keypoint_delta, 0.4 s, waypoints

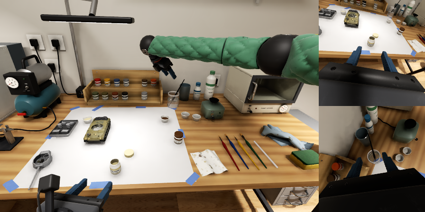R 66 262 865, 53 76 37, 58 0 -81, 58. L -152 380 271, 11 39 91, 99 0 -12, 58. Camera 1226, 1 47 88, 100 -3 0

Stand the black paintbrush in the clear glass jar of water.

R498499500 L500500500
